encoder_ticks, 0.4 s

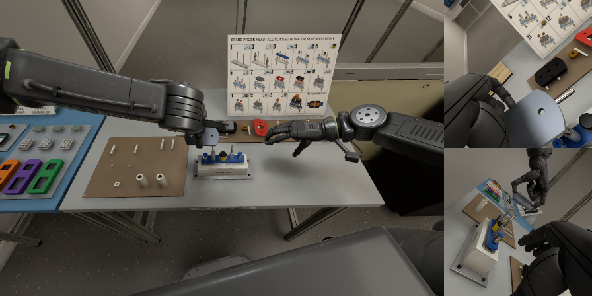R joints 110 95 -128 120 143 -38 -79, 389 -261 114, 16 39 -91, 36 83 42, 81, tips 13 -10 103, 18 89 104, 3 90 105, -11 90 102, -24 88 86. L joints 113 17 -110 119 64 -69 99, 448 -37 162, 0 0 -100, -98 20 0, 33, tips 12 -7 95, 13 -67 93, 6 -36 54, -8 -34 49, -18 -31 45. Torso joints 740. Base. Head -13 53. Camera 125 -19 535, 58 -13 -80, -23 -97 0
3294,3126,592,3417,3672,1610,1153,81,13,-10,103,18,89,104,3,90,105,-11,90,102,-24,88,86,3331,2236,791,3399,2775,1263,3174,33,12,-7,95,13,-67,93,6,-36,54,-8,-34,49,-18,-31,45,740,0,0,2048,1899,2655

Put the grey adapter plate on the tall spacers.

3294,3125,591,3418,3672,1612,1153,81,13,-10,103,18,89,104,3,90,105,-11,90,102,-24,88,86,3328,2120,804,3353,2791,1245,3234,18,13,-16,94,15,-59,92,5,-36,54,-8,-34,49,-18,-31,45,740,0,0,2048,1900,2654
